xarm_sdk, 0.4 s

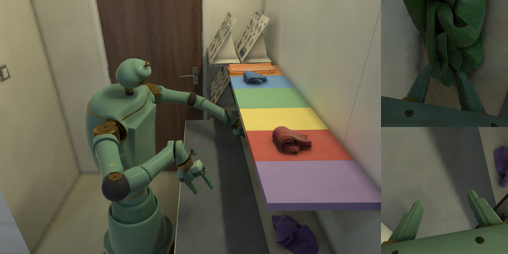R 483 -239 970, 53 0 -85, 85 0 53, 70. L 671 341 894, 77 7 -63, -63 -5 -77, 40. Base. Camera 678 -1117 1767, -23 84 -49, 97 24 -3
right.set_servo_cartesian([483.4, -239.1, 969.9, 148.2, -0.1, 89.7])
right.set_gripper_position(541)
left.set_servo_cartesian([671.1, 340.9, 893.9, -129.4, 0.3, -85.1])
left.set_gripper_position(308)
base.move(0.0, 0.0, 0.0)

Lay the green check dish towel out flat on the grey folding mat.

right.set_servo_cartesian([483.3, -239.0, 970.0, 148.2, -0.1, 89.8])
left.set_servo_cartesian([679.5, 341.1, 892.6, -143.2, 0.3, -84.7])
left.set_gripper_position(354)
base.move(-0.1, -0.1, 0.0)
